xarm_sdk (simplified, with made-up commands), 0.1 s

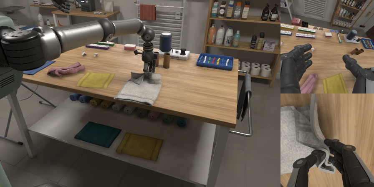R 728 -415 900, 6 -1 -100, 99 -8 6, 3, tips 0 -14 145, 23 2 146, 0 7 148, -23 1 145. L 737 77 1246, 81 -20 -55, -10 -97 20, 76, tips 0 48 145, 23 -46 147, 0 -46 147, -23 -46 147. Camera -398 -818 1466, 80 32 -51, 37 -93 -1
right.set_servo_cartesian([727.6, -415.5, 899.8, 176.3, 0.3, 85.3])
right.set_gripper_position(22)
right.move_thumb(0.0, -13.6, 145.1)
right.move_index(23.0, 1.6, 145.9)
right.move_middle(0.0, 7.3, 148.1)
right.move_ring(-23.0, 0.9, 145.5)
left.set_servo_cartesian([737.4, 77.1, 1245.7, 160.0, -54.4, 10.6])
left.set_gripper_position(510)
left.move_thumb(0.0, 47.8, 145.1)
left.move_index(23.0, -45.7, 146.6)
left.move_middle(0.0, -45.6, 146.8)
left.move_ring(-23.0, -45.7, 146.8)

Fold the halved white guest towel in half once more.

right.set_servo_cartesian([735.9, -415.1, 886.9, 174.7, 0.3, 89.5])
right.set_gripper_position(0)
right.move_thumb(0.0, -3.8, 141.1)
right.move_index(23.0, -1.7, 144.9)
right.move_middle(0.0, -0.5, 145.2)
right.move_ring(-23.0, -0.2, 144.6)
left.set_servo_cartesian([737.5, 77.2, 1245.6, 160.0, -54.4, 10.6])
left.set_gripper_position(509)
left.move_thumb(0.0, 47.5, 145.1)
left.move_index(23.0, -45.2, 146.6)
left.move_middle(0.0, -45.4, 146.8)
left.move_ring(-23.0, -45.4, 146.8)
